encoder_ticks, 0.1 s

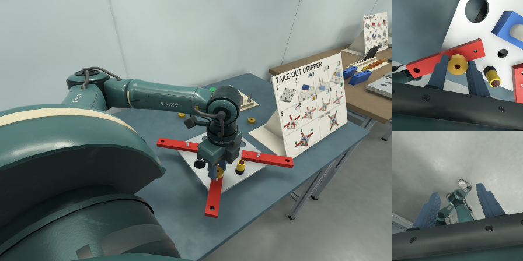R joints 98 97 -94 124 -89 93 -110, 309 -421 167, 0 0 -100, -68 -73 0, 60. L joints 60 71 -67 130 -100 92 151, 339 278 108, 0 0 -100, 100 8 0, 31. Torso joints 407. Base. Head 50 40. Camera 84 65 525, 49 59 -64, 76 -64 0
3159,3150,973,3458,1033,3107,795,60,2732,2858,1289,3522,905,3093,3762,31,407,0,0,2048,2616,2503

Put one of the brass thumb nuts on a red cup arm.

3159,3150,973,3458,1033,3107,795,60,2723,2857,1284,3519,895,3085,3762,0,407,0,0,2048,2616,2503
